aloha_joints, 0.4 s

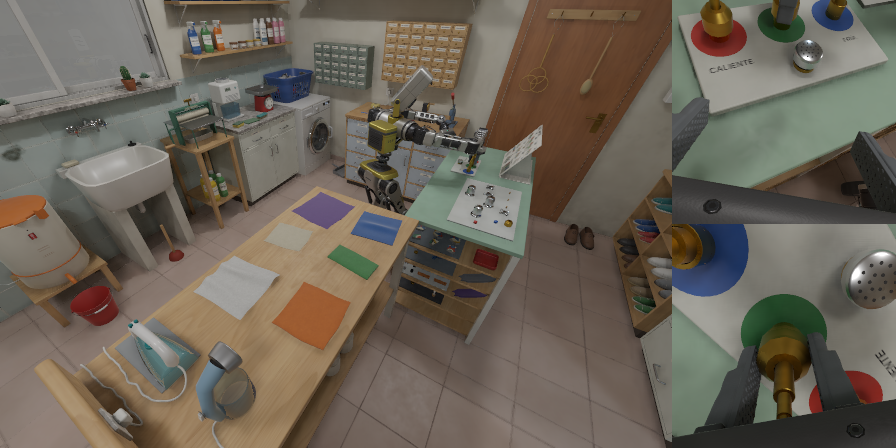R joints 80 54 -81 79 -96 89 -152, 507 -350 901, 0 0 -100, 6 100 0, 37. L joints 84 5 -92 56 -49 54 116, 519 -142 952, -11 -77 -63, -99 14 0, 110. Torso joints 390. Base. Camera -1332 -1322 1797, 44 64 -63, 83 -56 1
[1.463, 0.087, -1.599, 0.972, -0.861, 0.950, 2.021, 1.00, 1.400, 0.949, -1.422, 1.387, -1.671, 1.561, -2.651, 0.33, 0.390, 0.000, 0.000, 0.000]

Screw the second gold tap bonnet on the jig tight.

[1.463, 0.087, -1.599, 0.972, -0.861, 0.950, 2.021, 1.00, 1.394, 0.948, -1.414, 1.387, -1.675, 1.565, -2.438, 0.30, 0.390, 0.000, 0.000, 0.000]
